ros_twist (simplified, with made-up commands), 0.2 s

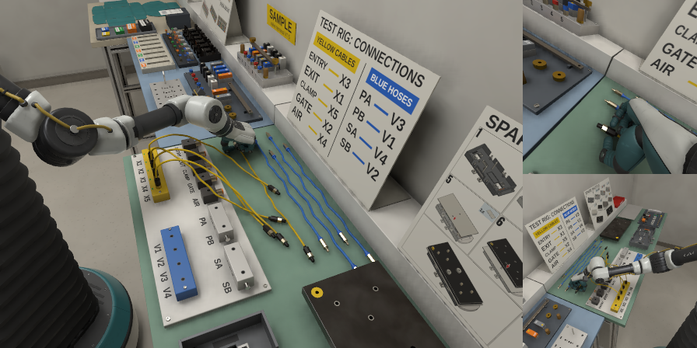R 469 -564 845, 15 18 -97, 75 -66 0, 9, tips 18 30 106, 18 64 107, 7 44 74, -10 40 66, -21 39 59. Base. Camera -312 -964 1480, 71 29 -64, 38 -92 0

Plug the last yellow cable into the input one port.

twist: {linear: {x: 0.000, y: 0.000, z: 0.000}, angular: {x: 0.00, y: 0.00, z: 0.00}}
gripper: {position: 0.004}
thumb: {thumb_x: 0.004, thumb_y: 0.025, thumb_z: 0.003}
index: {index_x: 0.007, index_y: -0.020, index_z: 0.004}
middle: {middle_x: 0.000, middle_y: 0.000, middle_z: 0.000}
ring: {ring_x: 0.000, ring_y: 0.000, ring_z: 0.000}
little: {little_x: 0.000, little_y: 0.000, little_z: 0.000}
cmd_vel: {linear: {x: 0.000, y: 0.000}, angular: {z: 0.00}}
